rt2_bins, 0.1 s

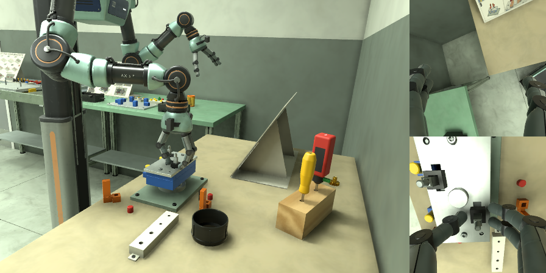R 379 -380 109, -1 0 -100, 93 -37 -1, 29, tips 0 -24 145, 12 23 147, -12 23 146. L 462 259 340, 47 0 -88, -62 -71 -33, 126, tips 0 75 145, 12 -74 147, -12 -74 147. Base. Camera 453 -1171 418, 1 96 -28, 100 1 5

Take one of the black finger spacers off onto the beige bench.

0 128 128 128 128 128 128 206 128 131 128 128 125 128 128 125 128 128 128 128 128 128 128 0 128 128 128 128 128 128 128 128 128 128 128 128
